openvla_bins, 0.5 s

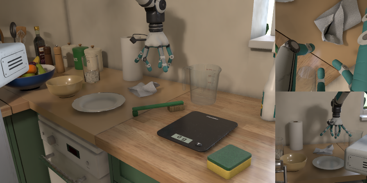R 84 -107 1085, 5 94 32, 87 -21 46, 55, tips 0 -36 147, 113 -37 129, 21 29 147, -21 29 146, -113 -37 129. Camera 390, -5 -94 -32

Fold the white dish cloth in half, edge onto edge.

128 131 133 130 139 138 89 128 128 128 128 128 128 128 128 128 128 128 128 128 128 128
